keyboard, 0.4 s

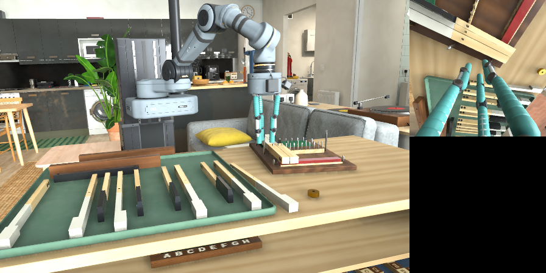R 177 212 923, 0 100 -2, 94 0 -33, 32. Base. Camera 303, -1 21 98, 100 4 0

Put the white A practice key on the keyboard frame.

> a19 r1 s11 e17 x1
